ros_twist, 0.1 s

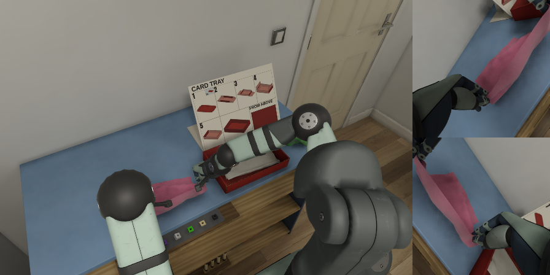R 523 -62 104, -8 -1 -100, 99 14 -8, 0, tips 12 37 104, 19 41 105, 2 42 105, -11 38 102. L 521 151 91, -9 1 -100, -99 12 9, 0, tips 13 -39 104, 21 -43 106, 3 -41 106, -11 -38 102. Base. Camera 8 190 911, 63 -33 -71, -46 -89 0

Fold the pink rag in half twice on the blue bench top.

right_twist: {linear: {x: 0.065, y: 0.001, z: -0.008}, angular: {x: -0.04, y: 0.30, z: -0.01}}
right_gripper: {position: 0.000}
right_thumb: {thumb_x: 0.000, thumb_y: 0.000, thumb_z: 0.000}
right_index: {index_x: 0.000, index_y: 0.000, index_z: 0.000}
right_middle: {middle_x: 0.000, middle_y: 0.000, middle_z: 0.000}
right_ring: {ring_x: 0.000, ring_y: 0.000, ring_z: 0.000}
left_twist: {linear: {x: 0.059, y: 0.005, z: -0.008}, angular: {x: 0.04, y: 0.27, z: 0.00}}
left_gripper: {position: 0.000}
left_thumb: {thumb_x: 0.000, thumb_y: 0.000, thumb_z: 0.000}
left_index: {index_x: 0.000, index_y: 0.000, index_z: 0.000}
left_middle: {middle_x: 0.000, middle_y: 0.000, middle_z: 0.000}
left_ring: {ring_x: 0.000, ring_y: 0.000, ring_z: 0.000}
cmd_vel: {linear: {x: 0.000, y: 0.000}, angular: {z: 0.00}}
